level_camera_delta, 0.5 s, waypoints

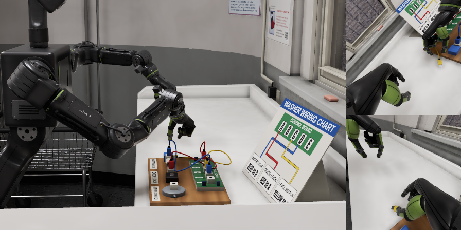R 12 534 1999, -29 90 33, 76 0 65, 17, tips 15 24 125, 16 69 126, 6 44 74, -10 40 66, -22 39 60. L -26 465 2178, 0 100 0, -97 0 25, 17, tips 15 -24 124, 15 -70 125, 6 -43 74, -10 -40 66, -21 -39 60. Base. Camera 1478, 0 22 98, 100 0 0

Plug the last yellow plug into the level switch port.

R499576501500499500501t500500500i500501500m500500500r500500500l500500500 L500500500500500500499t500500500i500500500m500500500r500500500l500500500 B500500500
